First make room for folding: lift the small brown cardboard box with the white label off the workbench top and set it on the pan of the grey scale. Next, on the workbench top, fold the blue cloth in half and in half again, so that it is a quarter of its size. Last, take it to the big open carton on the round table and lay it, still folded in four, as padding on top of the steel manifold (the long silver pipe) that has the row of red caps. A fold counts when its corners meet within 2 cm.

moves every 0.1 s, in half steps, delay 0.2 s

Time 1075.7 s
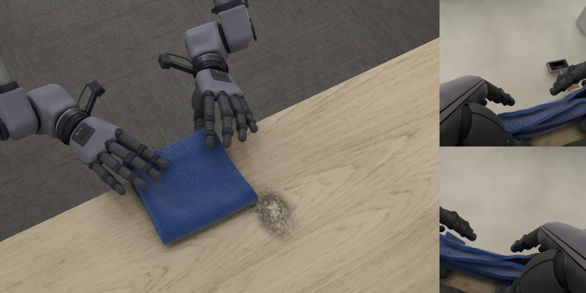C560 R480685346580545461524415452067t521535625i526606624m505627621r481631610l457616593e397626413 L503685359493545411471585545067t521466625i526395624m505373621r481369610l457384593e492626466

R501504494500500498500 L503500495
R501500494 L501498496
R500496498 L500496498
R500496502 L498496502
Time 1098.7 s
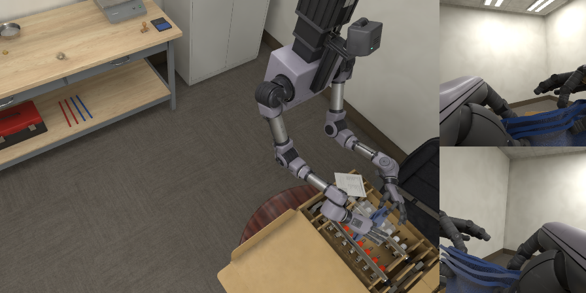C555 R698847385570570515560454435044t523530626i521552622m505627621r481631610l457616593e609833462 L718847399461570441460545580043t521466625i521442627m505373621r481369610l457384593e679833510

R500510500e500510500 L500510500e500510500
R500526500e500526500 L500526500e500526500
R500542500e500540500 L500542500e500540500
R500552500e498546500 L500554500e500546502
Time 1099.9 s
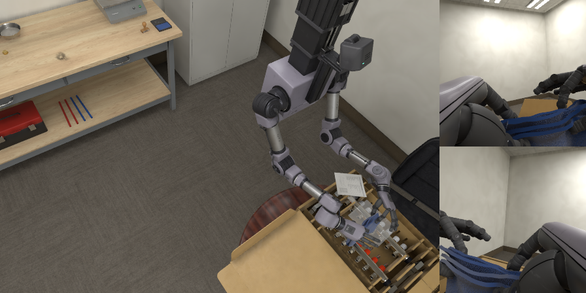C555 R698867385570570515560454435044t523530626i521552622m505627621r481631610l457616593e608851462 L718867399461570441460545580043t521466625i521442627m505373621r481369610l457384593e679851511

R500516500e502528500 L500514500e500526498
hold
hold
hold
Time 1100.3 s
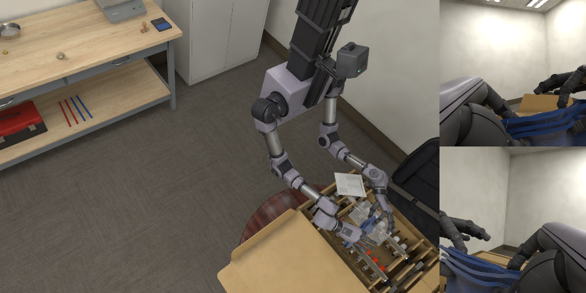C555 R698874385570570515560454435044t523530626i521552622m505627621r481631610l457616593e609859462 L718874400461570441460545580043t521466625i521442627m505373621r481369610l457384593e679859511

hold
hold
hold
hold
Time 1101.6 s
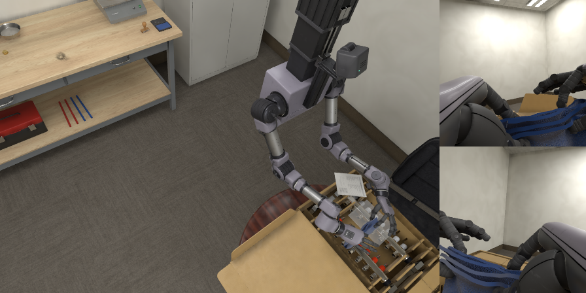C555 R701874381569570515560455434044t523530626i521552622m505627621r481631610l457616593e610857459 L721874396461570441460545580043t521466625i521442627m505373621r481369610l457384593e681857508

R527506465 L527508465500498498500
R531506465500502502500 L529506465
R528506463 L527504467502498498500
R527506465500502502500 L527506467502498500500
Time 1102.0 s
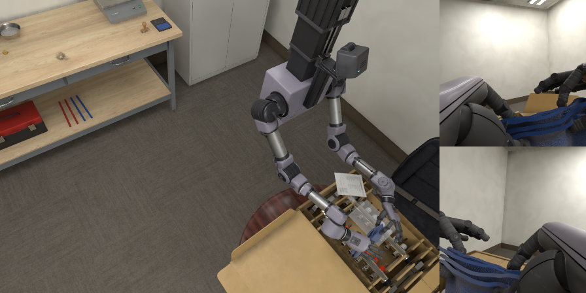C555 R707875374569571515560455434044t523530626i521552622m505627621r481631610l457616593e614851451 L727876389462571441460545580043t521466625i521442627m505373621r481369610l457384593e688852502

R525506467 L525506467
R516504478 L516504478500498500500
hold
L498502502
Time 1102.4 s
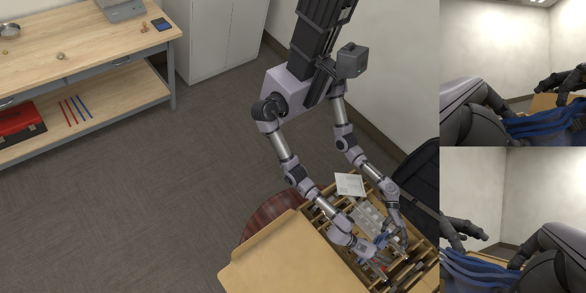C555 R712877367568571514560456433044t523530626i521552622m505627621r481631610l457616593e619842442 L732877382462571441459544580043t521466625i521442627m505373621r481369610l457384593e694844496

hold
R502498500
hold
hold
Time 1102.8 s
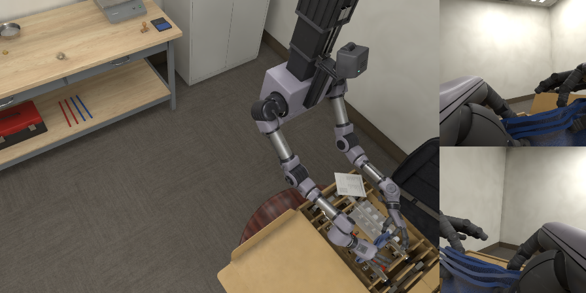C555 R712877366568572514560456433044t523530626i521552622m505627621r481631610l457616593e620840441 L732877382462572441458544580043t521466625i521442627m505373621r481369610l457384593e695842495

hold
hold
hold
hold
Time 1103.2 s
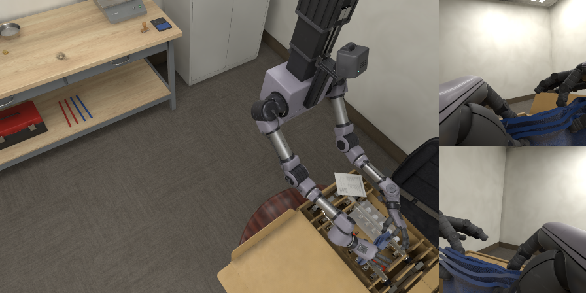C555 R713877366568572514560456433044t523530626i521552622m505627621r481631610l457616593e620840441 L732877382462572441458544580043t521466625i521442627m505373621r481369610l457384593e695842495

R496514504 L498514504
R493528509 L493526509
R487534515500502502500 L487532515502500498500
R486528520 L484528520
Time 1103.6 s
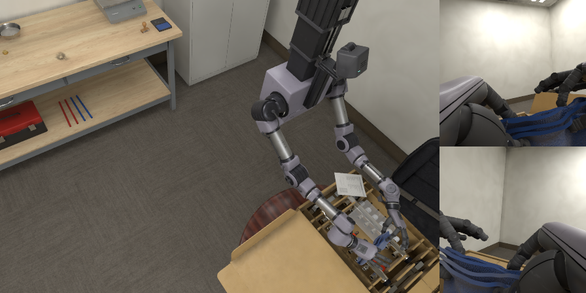C555 R712878367568572514560456433044t523530626i521552622m505627621r481631610l457616593e620841441 L732879382463572441459544580043t521466625i521442627m505373621r481369610l457384593e695843495

R484522524 L484522524
R482520526 L484522526
R482520526 L482520526
R482520526 L481520526
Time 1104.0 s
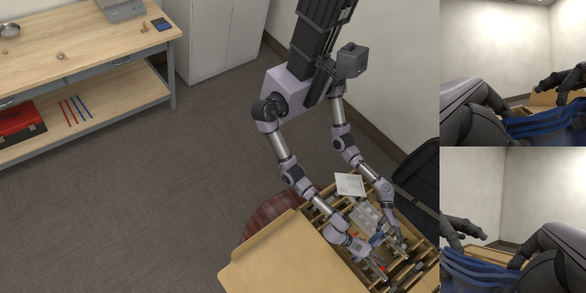C555 R709884371568572513559457432044t523530626i521552622m505627621r481631610l457616593e617845445 L729884386463572442459544580043t521466625i521442627m505373621r481369610l457384593e692847499

R482520526 L482520524
R482520526 L482520524
R482522526 L482522524
R484522524 L482522524
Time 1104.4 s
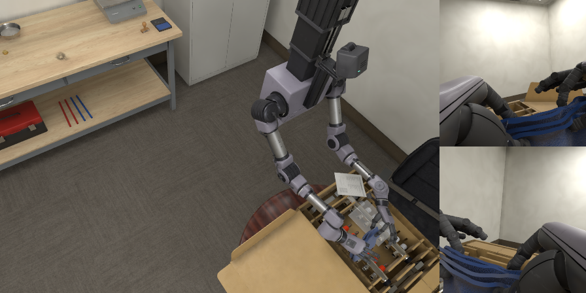C555 R706888376568572513559456432044t523530626i521552622m505627621r481631610l457616593e614851451 L725888392463572442459544580043t521466625i521442627m505373621r481369610l457384593e688852504

R484524522 L484522524
R484524522 L484524524
R484526522 L486526521
R486528521 L486528520
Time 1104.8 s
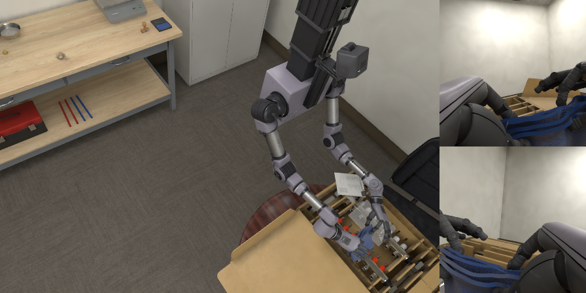C555 R702893381568572513559457432044t523530626i521552622m505627621r481631610l457616593e611856456 L722893397463572442459544580043t521466625i521442627m505373621r481369610l457384593e684857508

R488528519 L486528520
R486528520 L486528520
R486528520 L486530520
R488530519 L488530517
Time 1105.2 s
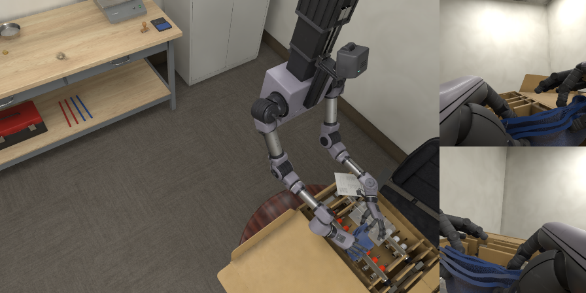C555 R699898386568572513559456432044t523530626i521552622m505627621r481631610l457616593e608858460 L719898401463572442459544580043t521466625i521442627m505373621r481369610l457384593e681859512

R490530517 L490530517
R489530513 L491528515
R491526511 L493526511
R493522509 L493522509
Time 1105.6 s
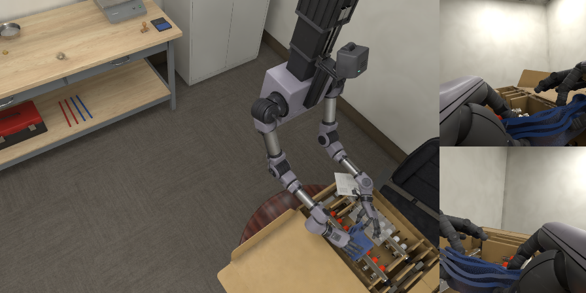C555 R697904389568572513559456432044t523530626i521552622m505627621r481631610l457616593e606860463 L716904404463572442459544580043t521466625i521442627m505373621r481369610l457384593e680861515

L497512506
hold
R500500500
hold
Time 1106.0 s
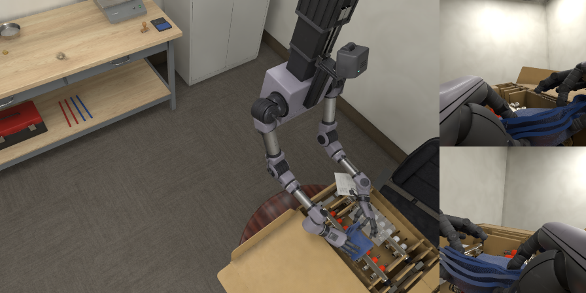C555 R696908391568572513559456432044t523530626i521552622m505627621r481631610l457616593e605861464 L715908406463572442459544580043t521466625i521442627m505373621r481369610l457384593e679862517

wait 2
Ri500504501
hold
Ri500505502
Ri500505502
